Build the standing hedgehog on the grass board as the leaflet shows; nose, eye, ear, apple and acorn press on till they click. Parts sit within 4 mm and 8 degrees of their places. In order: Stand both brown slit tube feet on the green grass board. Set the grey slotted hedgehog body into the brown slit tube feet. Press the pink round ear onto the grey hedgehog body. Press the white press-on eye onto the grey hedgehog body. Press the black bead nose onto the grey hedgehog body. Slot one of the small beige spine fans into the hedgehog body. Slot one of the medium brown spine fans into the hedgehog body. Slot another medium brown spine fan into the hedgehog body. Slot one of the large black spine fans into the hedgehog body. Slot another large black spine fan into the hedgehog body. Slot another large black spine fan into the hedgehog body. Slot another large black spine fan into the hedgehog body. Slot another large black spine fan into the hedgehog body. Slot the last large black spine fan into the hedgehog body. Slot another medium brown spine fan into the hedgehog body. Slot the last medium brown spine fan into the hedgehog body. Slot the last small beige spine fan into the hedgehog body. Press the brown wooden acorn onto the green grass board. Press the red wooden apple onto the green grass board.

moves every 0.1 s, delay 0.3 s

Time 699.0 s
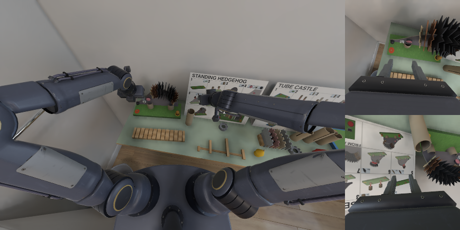C555 R541617366484566573402498480034e584536266 L452617361500591542600500500052e424533270 E500554

L501500499 B496458496
B495452495
B495449494
B495447494
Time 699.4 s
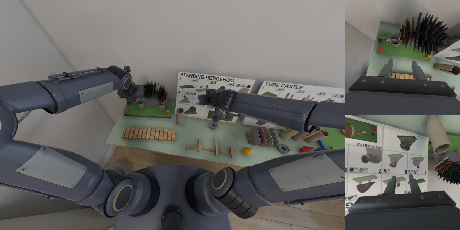C555 R541617365484566573402498480034e583536266 L452617361500591542600500500052e423533269 E500554

L500499499 B495444495
B494441494
B494439493
B493434493
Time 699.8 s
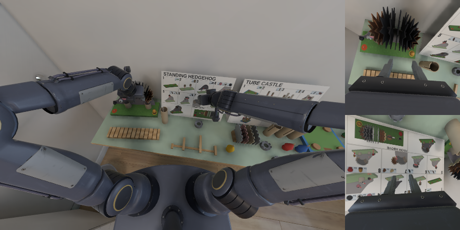C555 R541617366484566573402498480034e582536267 L452617361500591542600500500052e422533269 E500554

B493434494
B493432493
B493429492
B493428492
